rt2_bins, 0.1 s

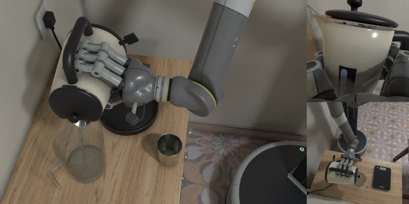R 639 -477 244, 70 -71 3, -4 0 100, 127, tips 0 -87 173, 30 62 178, 0 63 178, -30 64 179. Camera 817 41 886, -34 -46 -82, -80 60 0

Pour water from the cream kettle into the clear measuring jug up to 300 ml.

0 128 128 128 128 128 128 67 128 128 128 128 128 128 128 128 128 128 128 128
